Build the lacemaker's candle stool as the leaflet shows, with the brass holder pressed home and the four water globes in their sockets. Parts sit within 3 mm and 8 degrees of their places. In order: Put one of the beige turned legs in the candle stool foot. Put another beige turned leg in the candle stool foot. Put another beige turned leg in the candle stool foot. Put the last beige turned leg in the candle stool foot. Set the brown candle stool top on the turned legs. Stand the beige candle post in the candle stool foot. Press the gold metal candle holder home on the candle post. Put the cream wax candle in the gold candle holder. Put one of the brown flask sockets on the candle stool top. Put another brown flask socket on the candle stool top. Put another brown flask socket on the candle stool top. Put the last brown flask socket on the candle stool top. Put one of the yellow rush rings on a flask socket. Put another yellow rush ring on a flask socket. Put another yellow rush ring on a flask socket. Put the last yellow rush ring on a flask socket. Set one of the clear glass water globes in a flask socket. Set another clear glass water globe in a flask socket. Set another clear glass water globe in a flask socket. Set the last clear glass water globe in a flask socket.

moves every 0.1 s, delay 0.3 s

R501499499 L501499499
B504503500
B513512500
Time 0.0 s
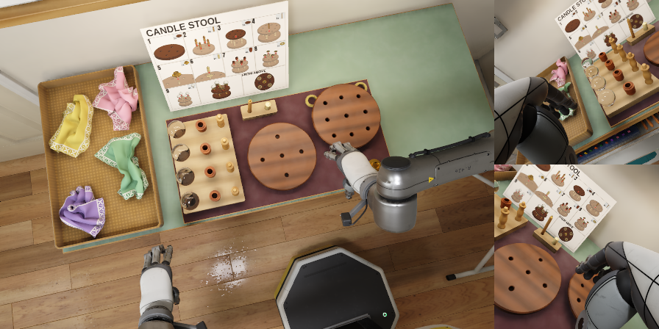C580 R560713281500600501469500595104t509490633i525612635m507613635r489613631e651657284 L455708219500600501531500405104t509510633i525388635m506387635r489387631e459706121

B525522500
L497502502 B535531500
B540535500
B538534500
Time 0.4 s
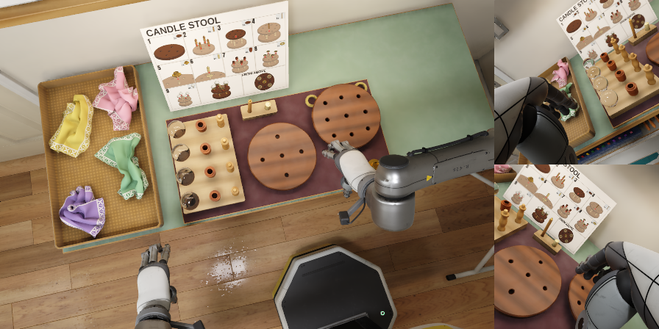C580 R557712283500600501469499595104t509490633i525612635m507613635r489613631e648657285 L452707220500600501531501405104t509510633i525388635m506387635r489387631e457706123

B532528500
R507496496 B521518499
hold
hold
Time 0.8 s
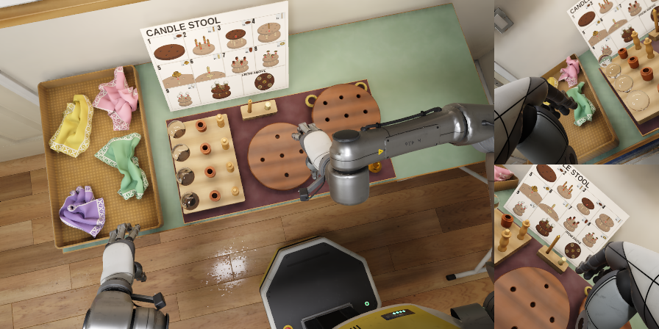C580 R537714295501600500469500595104t509490633i525612635m507613635r489613631e631657296 L432709233501600500531500405104t509510633i525388635m506387635r489387631e439706133

hold
hold
hold
hold
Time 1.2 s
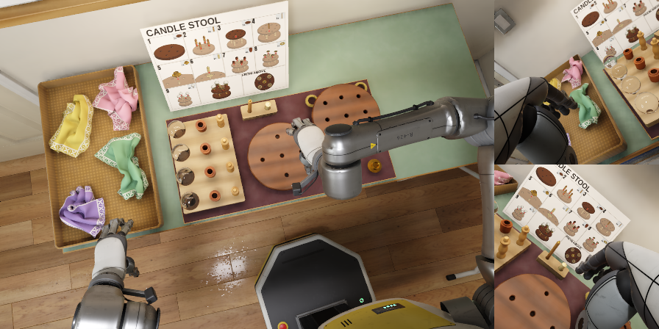C580 R535712297500600501470499595104t509490633i525612635m507613635r489613631e626657299 L430707234500600501531501405104t509510633i525388635m506387635r489387631e433706137

hold
hold
hold
Lr500504501
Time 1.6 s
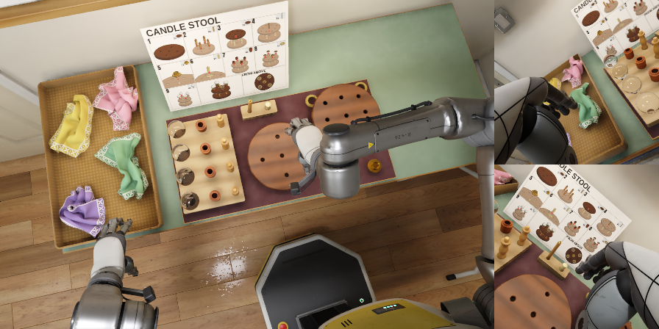C580 R534713297500600500470500595104t509490633i525612635m507613635r489613631e625657299 L429708235501600500531500405104t509510633i525388635m506387635r489387631e433706137

Lr499525499
Li501500500r499561478
Lr501561450
Lr502534446
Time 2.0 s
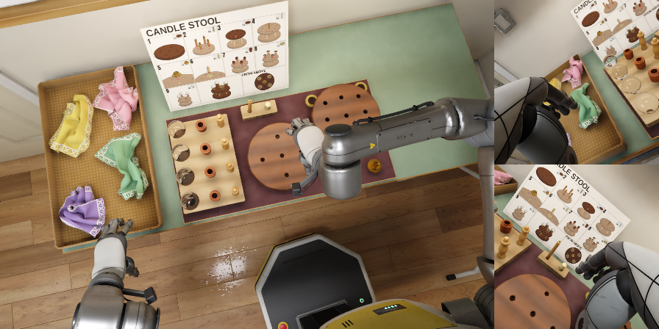C580 R535713297500600500470500595104t509490633i525612635m507613635r489613631e626657299 L429708234500600500531500405104t509510633i525388635m506387635r489390632e433706137

Lr502508466
Lr500500489
Lr500500496
Le499495498
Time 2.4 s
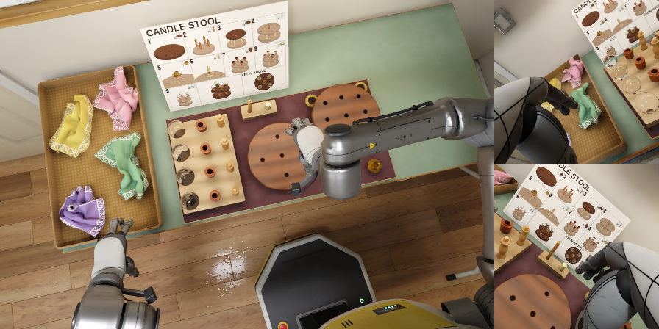C580 R535713297500600500470500595104t509490633i525612635m507613635r489613631e626657299 L429708234500600500531500405104t509510633i526388635m506387635r489457584e433706137

L501499499r500500499e498482489
R501499499 Le498469482
Le498463480
Le499463482
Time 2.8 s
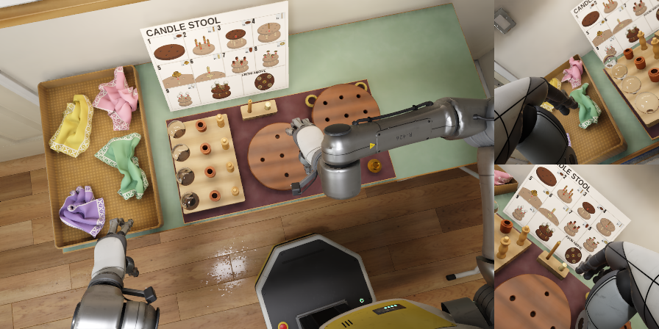C580 R535713297500600500470500595104t509490633i525612635m507613635r489613631e626657299 L429708235500600500531500405104t509510633i526388635m506387635r489457571e433706136

Le500464486
Le502464486
Le502465490
Re498502500 Lt500497501i500502501m500501500e503468492
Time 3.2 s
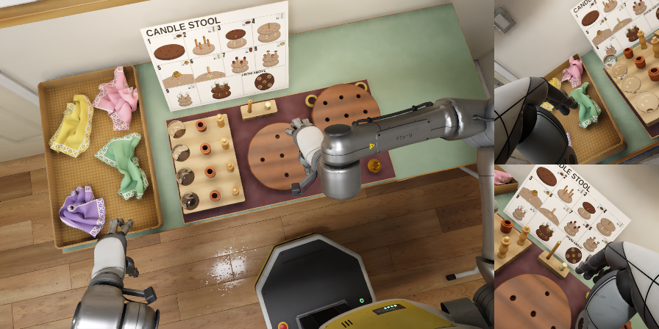C580 R534713297500600500470500595104t509490633i525612635m507613635r489613631e626658299 L429708234500600500531500405104t509510633i526388635m506387635r489457571e433692129

R504500500500499500500 L504500501t501493501i500506501m500505500
R507498501 L507499503t501491500i500509500m500508500e500486502
R512499501500498500500 L513502506t502490500i500508499m500510500e499483505
R517497502500496500500 L519503510t502491500m500510500
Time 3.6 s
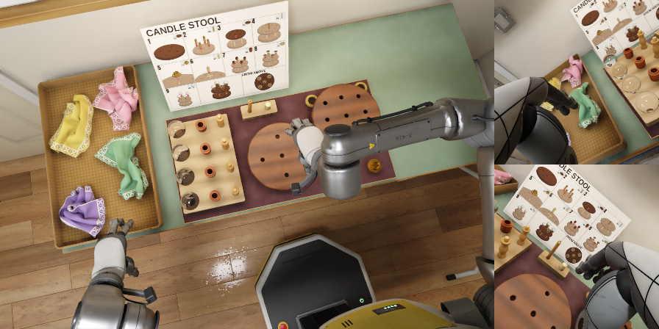C580 R535713297500600500470500595104t509490633i525612635m507613635r489613631e626658299 L429708234500600500531500405104t509509633i526388635m506388635r489457571e434678124

R524496504500494500500 L525504515t502490500i500505499m500510500
R530498504500493500500 L531508518t502490500i500507500m500511500
R535496506500493501500 L536508521t502490500i500510500m500511500
R540495507500492501500 L540508524t501491500i500510500m500511500
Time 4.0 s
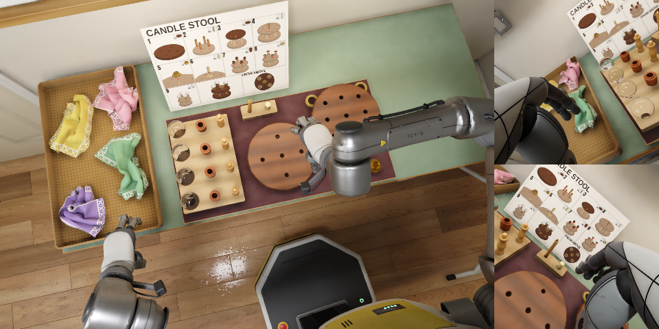C580 R540712298500600501465500594104t509490633i525612635m507613635r489613631e631657299 L435709238500600500531500405079t511495634i526400635m506401635r489457571e433671125

R544496507499492500500 L542508525t501497500i500506500m500505500
R545497508499491500500 L542508526t500498500i500505500m500504500
R545496508500491500500 L542509525i500501500e517436556
R545496507500490500500 L542509525t501486498i499507499m500508498r500500498
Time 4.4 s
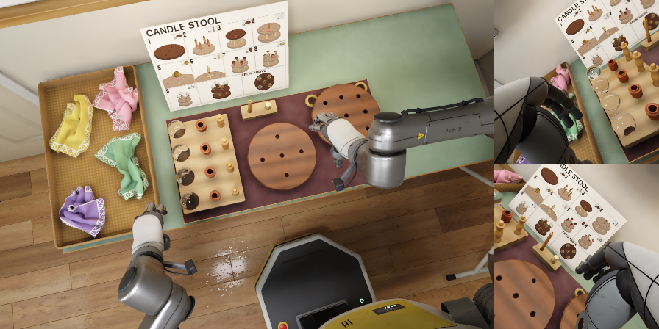C580 R554711301500600501455499589104t509490633i525612635m507613635r489613631e649657298 L449713248500600500531500405053t513483634i526412635m506415635r489457571e432657136

R545496506499491500500 L542511525t500499500i500502500m501500500r501500500
R544496507499491500500 L541513526t500493499i500505500m500503499r500500499
R543496508500491500500 L540517525t499505501i501499501m500497501r500500501
R542496507500491500500 L538522523
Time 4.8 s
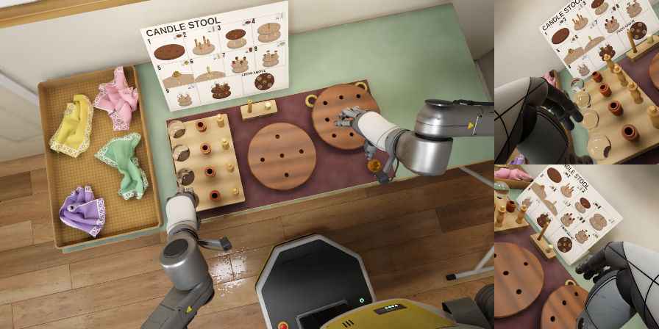C580 R573710304500600501443499582104t509490633i525612635m506613635r489613631e672657291 L466717259500600500531500405040t514476633i525418635m506421634r489457570e438631158

R538496506499492500500 L532525519
R533497506499494500500 L526525515
R526497504500495500500 L519523511t500501500e504518533
R520497502500495500500 L513519508e496525522
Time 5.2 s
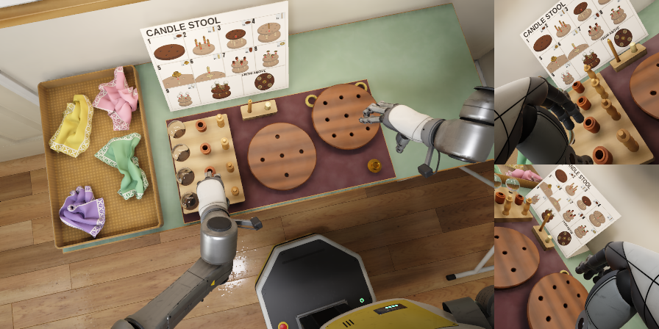C580 R591708308500600501432499574104t509490633i525612635m506613635r489613631e692657278 L482726270500600500531500405046t514480634i526417636m507418635r489457571e446623183

R513498501500496500500 L508513504e493524512
R508498501 L504508502
L501504500e497509503
hold
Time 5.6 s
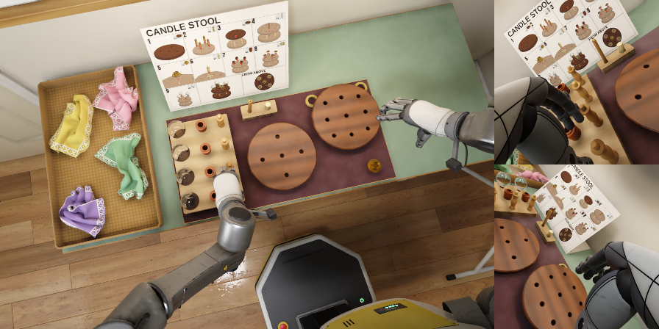C580 R600708310500600501427499569104t509490633i525612635m506613635r489613631e702656268 L490734274500600500531500405047t513481634i526417636m507418635r489457571e448630198

hold
R500499499
L500499499
L500496499
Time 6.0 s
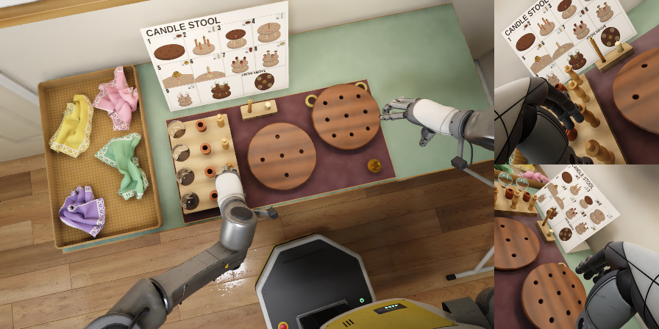C580 R603707310500600501426499568104t509490633i525612635m506613635r489613631e704656266 L491737275500600500531500405047t513481634i526417636m507418635r489457571e447634199

L501493499
L501487499
L500481499
L499475498
L500471497
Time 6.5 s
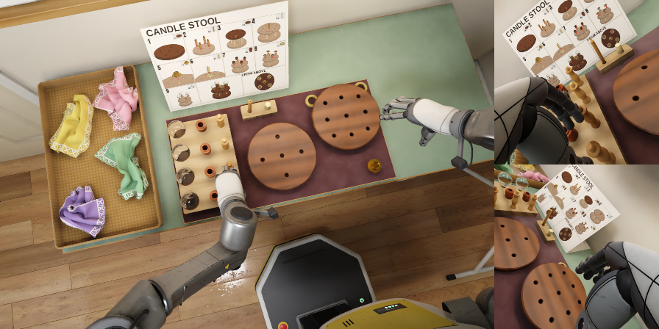C580 R603707311500600500426499568104t509490633i525612635m506613635r489613631e704656266 L491735275500600500531500405047t513481634i526417636m507418635r489457571e447633199

L500471498
L500475499
L500483499
L500490499
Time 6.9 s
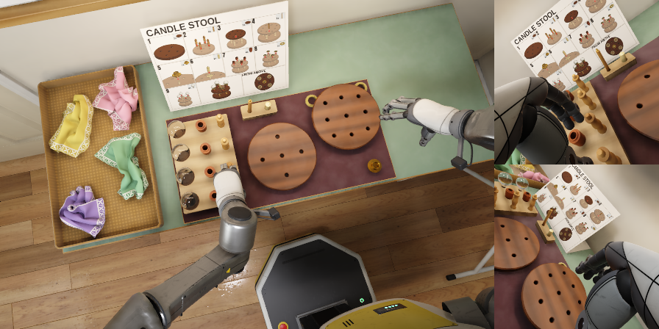C580 R603707310500600500426499568104t509490633i525612635m506613635r489613631e704656266 L491726274500600501531500405047t513481634i526417636m507418635r489457571e448627194

L500495499
hold
hold
hold
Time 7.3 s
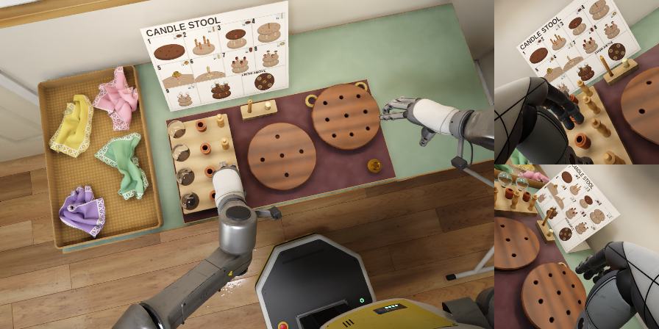C580 R603707310500600500426499568104t509490633i525612635m506613635r489613631e704656266 L491718274500600500531500405047t513481634i526417636m507418635r489457571e449623190

hold
hold
L499499498
hold
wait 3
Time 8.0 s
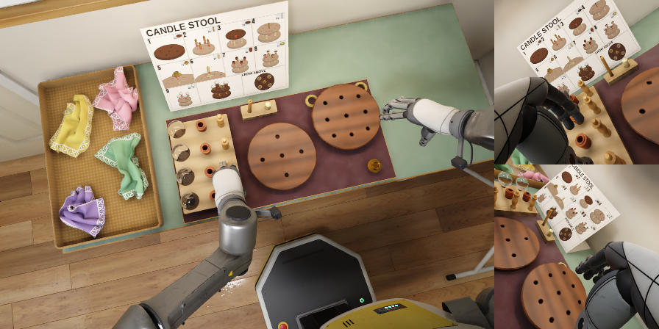C580 R603707310500600500426499568104t509490633i525612635m506613635r489613631e704656266 L491718274500600500531500405047t513481634i526417636m507418635r489457571e449623189

L499497500501501501500
L498493501502504502500
L496488503504507503500
L494484504505509504500
L493479505507512506500e498495487
L492475506509515508500
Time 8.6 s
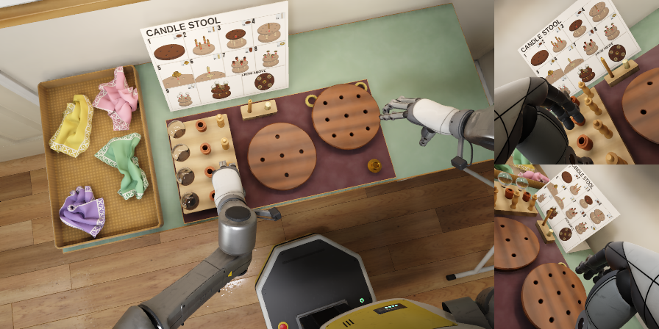C580 R603707311500600500426499568104t509490633i525612635m506613635r489613631e704656266 L490717275499600502529502404047t513481634i526417636m507418635r489457571e449623188

L491471507510518510500e498495480
L490468505511520513500e498495476
L490464503512522515500e497497473
L491462501513524518500e495500471
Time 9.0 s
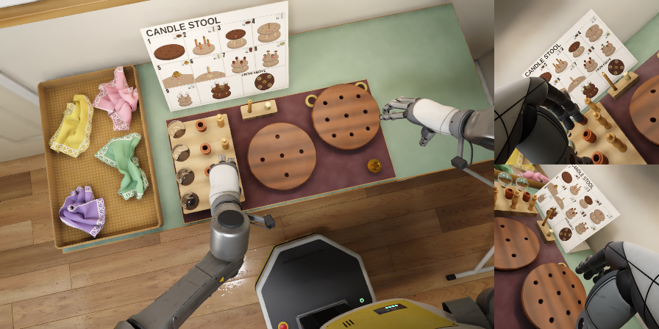C580 R603707310500600500426499568104t509490633i525612635m506613635r489613631e704656266 L487709278491599512511513401047t513481634i526417636m507418635r489457571e447621182

L491462499514526521500e494503469
L492463496515527524500e493507468
L494465492515528527500
L495468489515529530500e490515469
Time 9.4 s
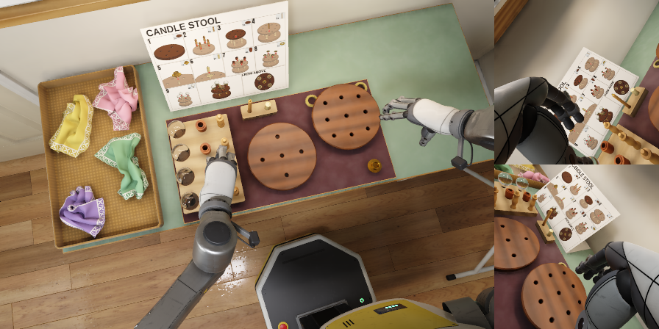C580 R603707310500600500426499568104t509490633i525612635m506613635r489613631e704656266 L483694281477591533475528407047t513481634i526417636m507418635r489457571e445620170

R500499498500499500500 L497473487516530533500
L500478485516531536500
R500500499500500500500 L503485484516531538500
L507491483517532540500
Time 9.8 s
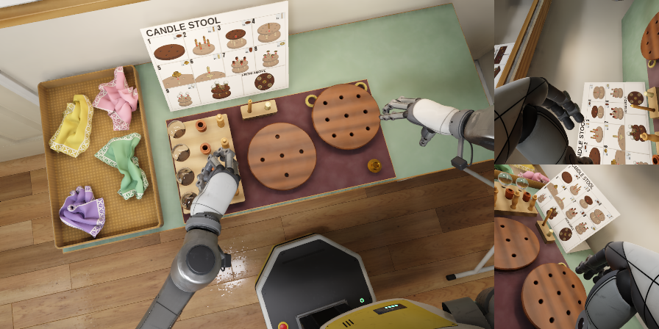C580 R603707310500600500426499568104t509490633i525612635m506613635r489613631e704656266 L480680280466573559436528429047t513481634i526417636m507418635r489457571e442625156

L509499484517532542500
L511505486518531544500
L514510487518531545500e487532500
L517514489519532546500
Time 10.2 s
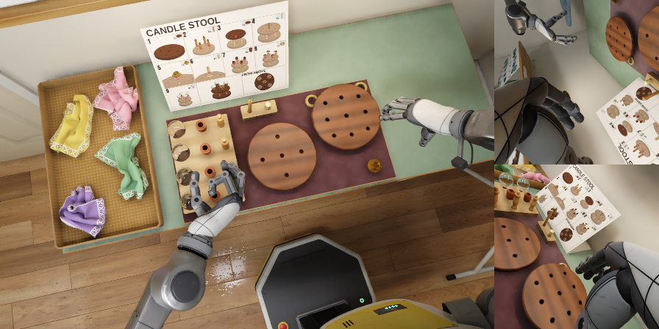C580 R603707310499600500426499567104t509490633i525612635m506613635r489613631e704656266 L482670275472531591404489475047t513481634i526417636m507418635r489457571e437636145

L519517491519532546500e488528511
L521521493520533547500e490523517
L523524494520534547500e491521522
R501499499 L523528495519535546500e491520527
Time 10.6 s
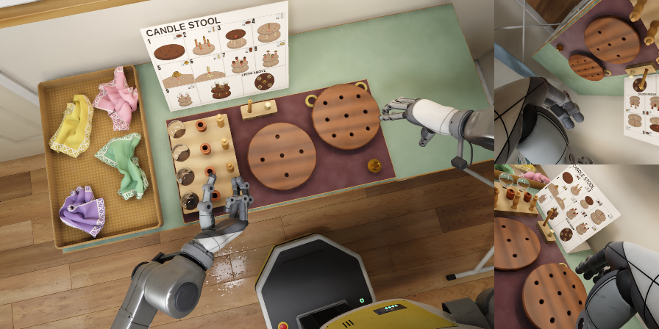C580 R602707310499600500426499567104t509490633i525612635m506613635r489613631e704656266 L490673270509497600426433505047t513481634i526417636m507418635r489457571e431650145

L522530496518535545500e492516530
L519532497518535544500e494511533
L516533498517535544500e496508535
L512532499515534544500e498504537
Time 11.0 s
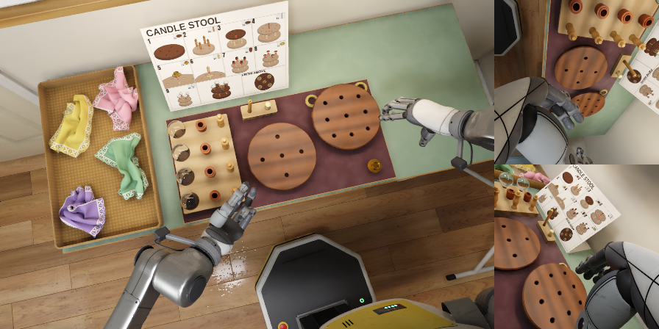C580 R603707310500600500426500567104t509490633i525612635m506613635r489613631e704656266 L501683268559494580488401501047t513481634i526417636m507418635r489457571e427658153

L507532500513533543500e500500537
L502529502512532541500e502496536
L497526504510531540500e503493535
L493522505509529539500e505491534
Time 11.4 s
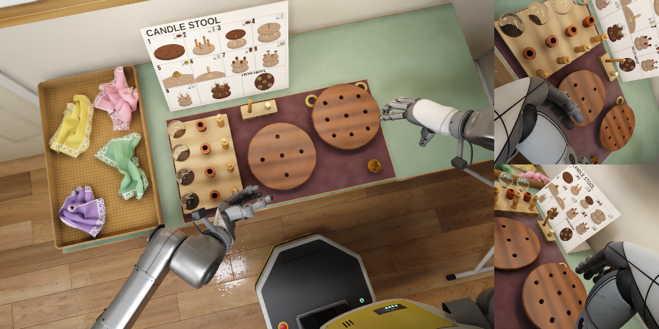C580 R603707310500600500426500567104t509490633i525612635m506613635r489613631e704656266 L508697266585521548537411472047t513481634i526417636m507418635r489457571e425662166

L490518507507527537500e506489532
L487514508506524534500e507487529
L485510509505521531500
L484506509504519529500e507487523
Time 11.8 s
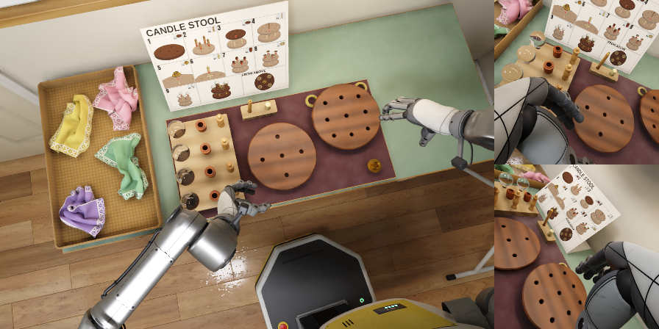C580 R603707310500600500426500567104t509490633i525612635m506613635r489613631e704656266 L507713266570570514558454433047t513481634i526417636m507418635r489457571e426659180

L485503508503516526500
R500499499 L486499507502513523500e508487517
L488499506501510519500
L490498506501508515500e506491511
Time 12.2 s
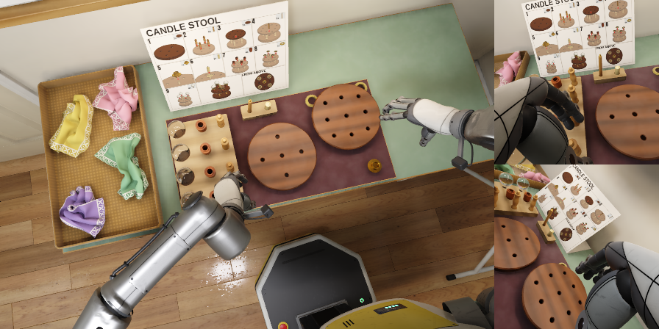C580 R603707310500600500426500567104t509490633i525612635m506613635r489613631e704656266 L500718270539592502549482415047t513481634i526417636m507418635r489457571e429654190

L493498504501506511500
L496498502501504507500
L498498500
hold
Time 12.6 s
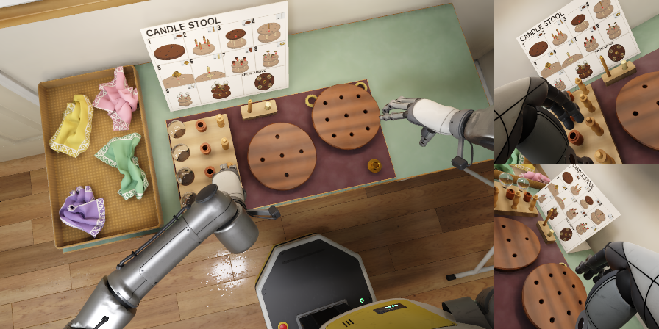C580 R603707310500600500426499567104t509490633i525612635m506613635r489613631e704656266 L492719273507600500534498406047t513481634i526417636m507418635r489457571e432649195

L500499498500500500500
hold
hold
L500501499
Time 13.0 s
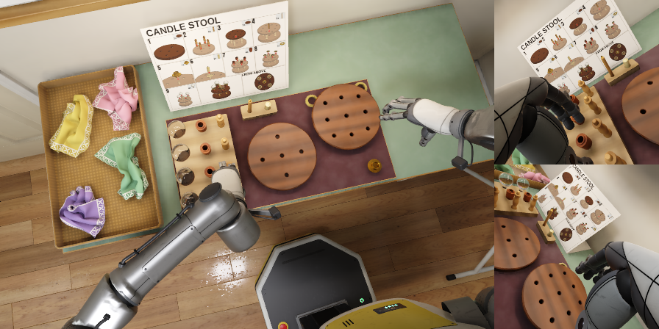C580 R603707310500600500426499567104t509490633i525612635m506613635r489613631e704656266 L491718274500600501531501405047t513481634i526417636m507418635r489457571e432648196

L500504499
L501510499
L501517499
L500523499
L500529499
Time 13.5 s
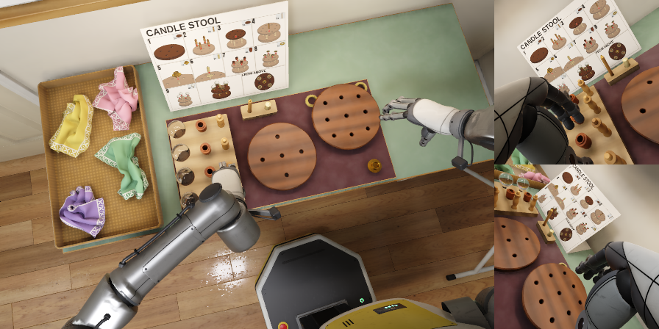C580 R603707310499600500426499567104t509490633i525612635m506613635r489613631e704656266 L491719274500600500531500405047t513481634i526417636m507418635r489457571e432649196

L501533498
L501535498
L500534498e501517511
L500532498
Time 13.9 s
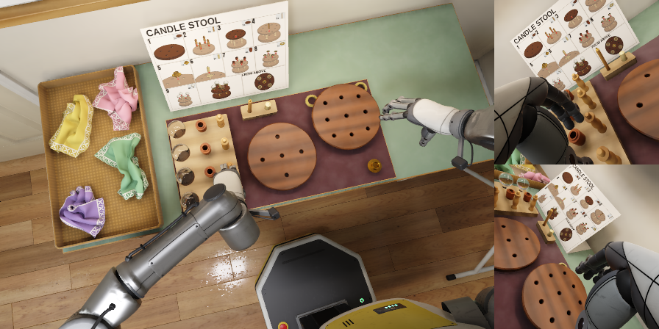C580 R603707310499600500426499567104t509490633i525612635m506613635r489613631e704656266 L491729274500600500531500405047t513481634i526417636m507418635r489457571e432653199

L500529498
L501525498
L500519498
L501515498
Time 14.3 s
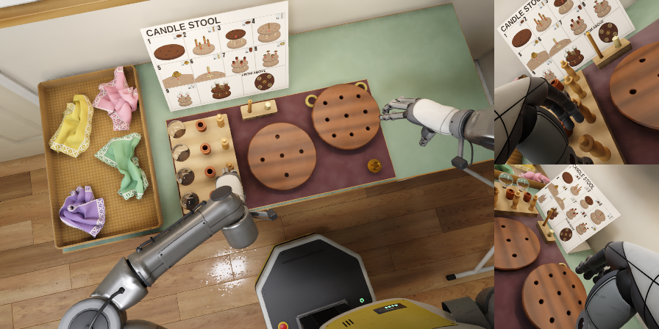C580 R603707310500600500426499567104t509490633i525612635m506613635r489613631e704656266 L491743274500600500531500405047t513481634i526417636m507418635r489457571e432660203

L501510499
L500507499
hold
L500501499
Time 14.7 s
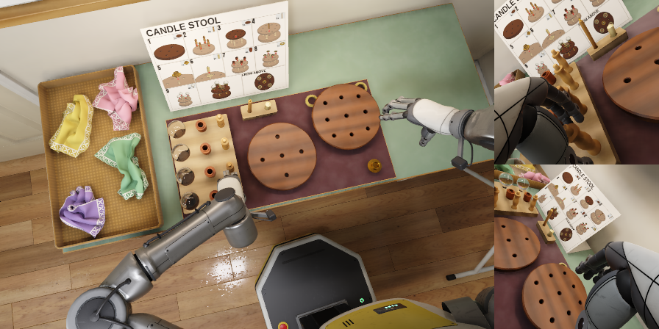C580 R603707310500600500426499567104t509490633i525612635m506613635r489613631e704656266 L491752274500600500531500405047t513481634i526417636m507418635r489457571e432666205

hold
hold
Lt500499500i500501500
Lt501496500i500505500m500504500
Lt501495500i500506500m500505500
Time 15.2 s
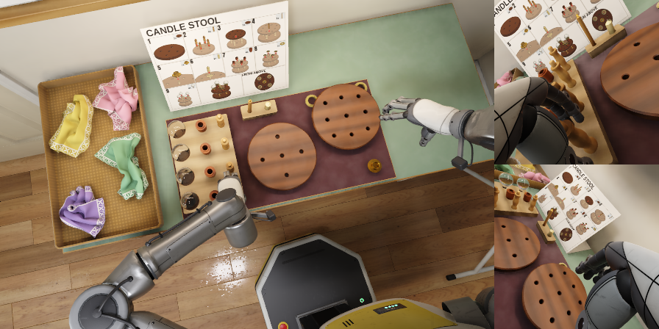C580 R603707310500600500426499567104t509490633i525612635m506613635r489613631e704656266 L491754274500600500531500405047t513481634i526417636m507418635r489457571e432668205

Lt501495500i500506500m500505500
Lt501496500i500506500m500505500
Lt501496500i500506500m500505500
Lt501496500i500506500m500505500
Lt501496500i500506500m500505500
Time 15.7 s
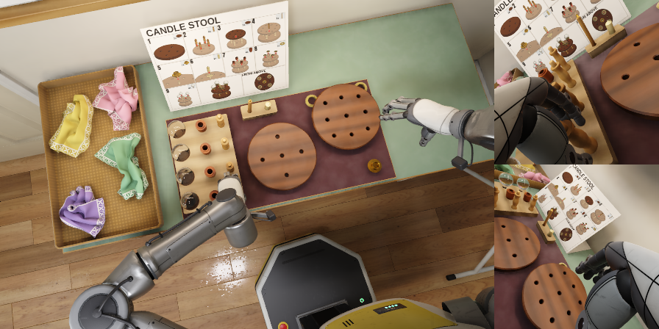C580 R603707310500600500426499567104t509490633i525612635m506613635r489613631e704656266 L491754274500600500531500405037t514476634i526423636m507423635r489457571e432668205

Lt501496500i500506500m500505500
Lt501496500i500507500m500505500
Lt501496500i500507500m500505500
Lt501496500i499507499m500505500
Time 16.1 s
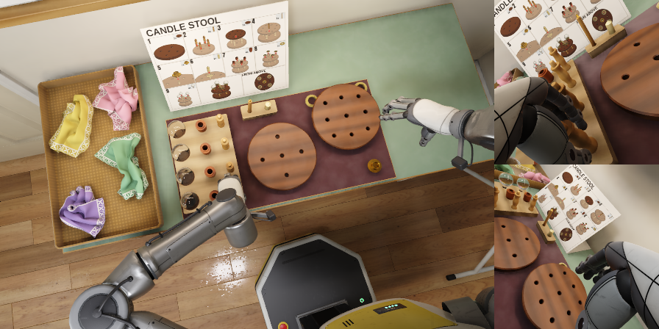C580 R603707310500600500426499567104t509490633i525612635m506613635r489613631e704656266 L491754274500600501531500405024t515471634i526432636m507430635r489457571e432668205

Lt500498500i499503499m500501500
Lt501492498i499504498m500502498r500500499
Lt501486496i499506498m500504498r500500497
Lt501484495i498507497m500506497r500500497
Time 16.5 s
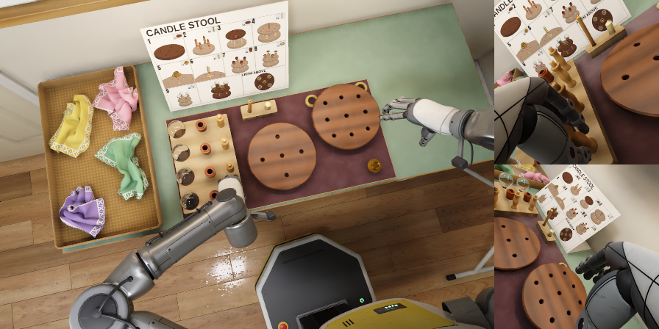C580 R603707310500600500426499567104t509490633i525612635m506613635r489613631e704656266 L491754274500600501531500405016t515469635i526438636m507434636r489457571e432668205

Lt501484495i498509497m500507497r500500497
Lt501485496m500508497r500500497
Lt501486496r500500497
Lt501486496r500500497
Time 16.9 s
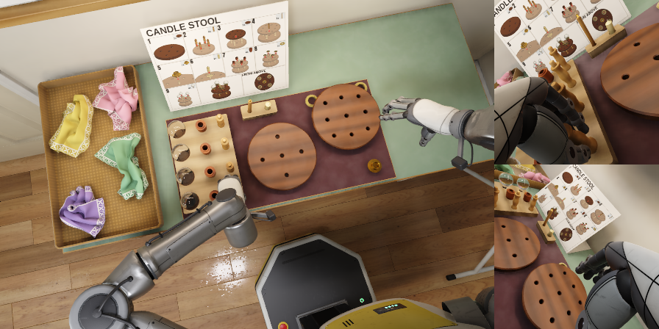C580 R603707310500600500426499567104t509490633i525612635m506613635r489613631e704656266 L491754274500600500531500405015t516467634i526438636m507434635r489457569e432668205

Lt501485496r500499497
Lt501485496r500499497
L500498499t501485496r500499497
L500495499t501485495r500499498
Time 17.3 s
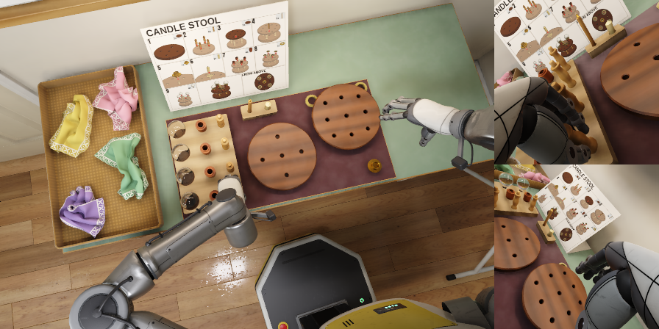C580 R603707310500600500426499567104t509490633i525612635m506613635r489613631e704656266 L491754274500600501531500405014t516467634i526438636m507435635r489456565e432668205

L500491499t501485495r500499499
L500488498t501485495r500498499
L501484499t501485496
L502480500t501485496
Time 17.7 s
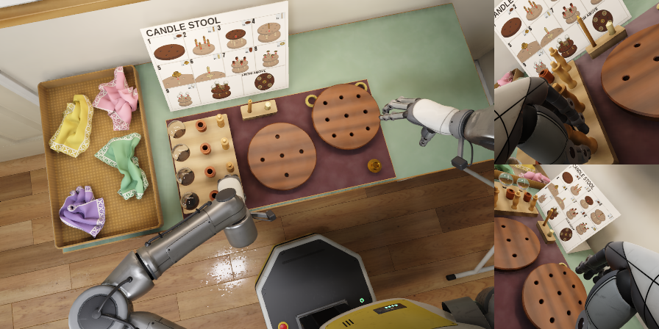C580 R603707310500600500426499567104t509490633i525612635m506613635r489613631e704656266 L491753274500600501531500405014t516467634i526438636m507435635r489455561e432667205

L507481505t501485496
L515486512t501485496
L524491520t501485496
L530496524499500500500t501485496e520502540
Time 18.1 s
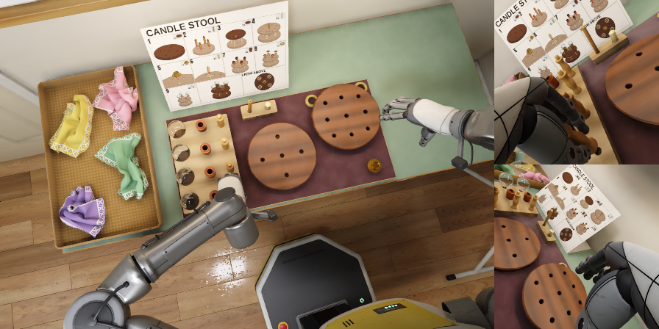C580 R603707310500600500426499567104t509490633i525612635m506613635r489613631e704656266 L492746274500600501531501405014t516467634i526438636m507435635r489453560e432664204

L533499528499500501500t501485495
L534499531t501485495
L533499534499500501500t501485496
L530499536t501485496
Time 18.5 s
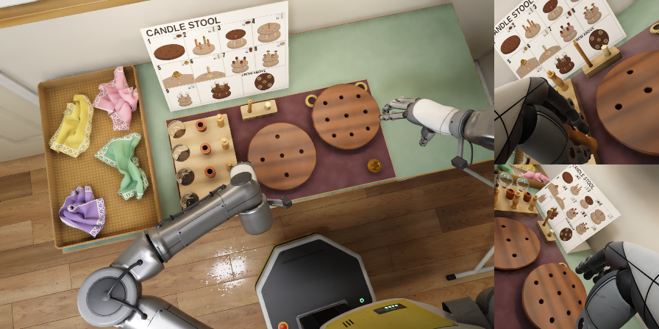C580 R603707310500600500426500567104t509490633i525612635m506613635r489613631e704656266 L502743283500600500531500405014t516467634i526439636m507435635r489453560e437663215

L525501537499500501500t501485496
L521502537t501485496
L517502535499500500500t501485496
L514502531499500500500t501485496
